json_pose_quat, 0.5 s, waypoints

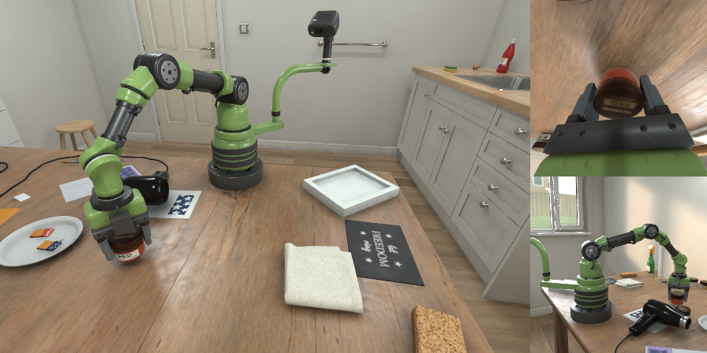R 177 -363 45, 0 0 -100, 0 100 0, 61. Camera 669 -383 424, -70 53 -48, 60 80 0
{"arm": {"position": [0.177, -0.363, 0.045], "rotation": [0.001, 0.000, 1.000, 0.000], "gripper": 0.061}}

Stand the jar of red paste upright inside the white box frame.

{"arm": {"position": [0.177, -0.363, 0.102], "gripper": 0.051}}
